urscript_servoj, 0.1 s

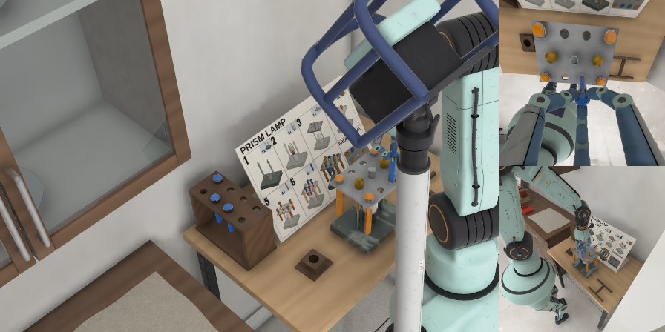R joints 21 1 134 2 42 86, 298 -112 1055, -1 0 -100, -32 -95 0, 18, tips 0 -16 146, 15 8 146, -15 9 146. Torso joints 320. Base. Camera -539 819 2231, 61 -38 -70, -59 -80 -9
servoj([0.3655, 0.0110, 2.3321, 0.0388, 0.7392, 1.5043])
rq_move(223)
set_thumb([0.000, -0.016, 0.146])
set_index([0.015, 0.008, 0.146])
set_middle([-0.015, 0.009, 0.146])
set_torso([0.320])
set_base([0.000, 0.000, 0.0000])

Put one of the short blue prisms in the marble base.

servoj([0.3633, 0.0847, 2.3689, 0.0405, 0.6273, 1.5027])
rq_move(249)
set_thumb([0.000, 0.000, 0.138])
set_index([-0.006, -0.003, 0.133])
set_middle([0.005, -0.003, 0.134])
